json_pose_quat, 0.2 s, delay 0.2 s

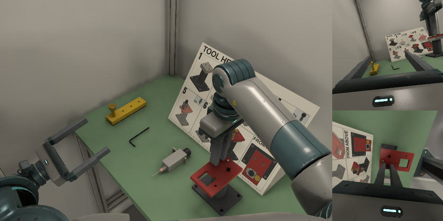R 536 -274 152, -1 0 -100, -98 21 1, 17. L 421 86 98, 93 -28 23, -27 -96 -10, 128. Base. Camera 58 -461 788, 58 44 -69, 60 -80 0
{"right": {"position": [0.536, -0.274, 0.152], "rotation": [0.005, 0.629, -0.777, -0.002], "gripper": 0.017}, "left": {"position": [0.421, 0.086, 0.098], "rotation": [0.076, 0.608, -0.121, 0.781], "gripper": 0.128}, "base": [0.000, 0.000, 0.000]}

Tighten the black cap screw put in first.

{"right": {"position": [0.535, -0.274, 0.152], "rotation": [0.002, 0.939, -0.344, -0.001]}, "left": {"position": [0.421, 0.086, 0.099], "rotation": [0.077, 0.608, -0.120, 0.781]}}
